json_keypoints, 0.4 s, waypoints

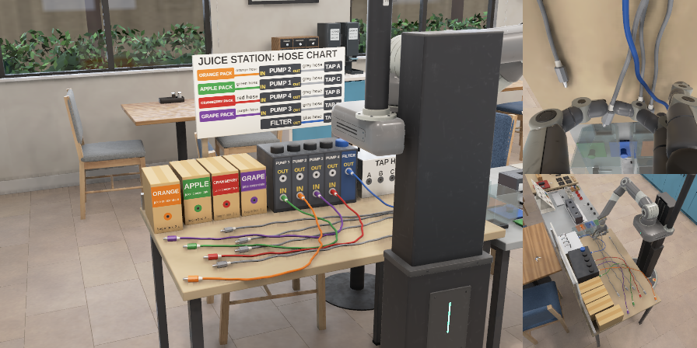R 366 -344 854, -2 -11 -99, 100 -8 -1, 6, tips 0 -15 156, 30 104 173, 0 15 159, -30 94 176. Base. Camera -1181 764 1508, 92 -28 -29, -30 -96 -2
{"arm": {"points": [369.0, -330.6, 973.0, 353.1, -342.9, 853.9, 379.4, -345.0, 853.6], "thumb": [0.0, -15.1, 156.3], "index": [30.3, 104.2, 172.7], "middle": [0.0, 14.5, 158.7], "ring": [-30.3, 94.5, 175.7]}, "base": [0.0, 0.0, 0.000]}

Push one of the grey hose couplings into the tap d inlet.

{"arm": {"points": [346.4, -343.5, 1018.1, 322.3, -351.2, 900.3, 341.9, -354.4, 898.2], "thumb": [0.0, -0.4, 148.0], "index": [30.3, 107.6, 170.8], "middle": [0.0, -10.4, 143.1], "ring": [-30.3, 94.9, 175.6]}}
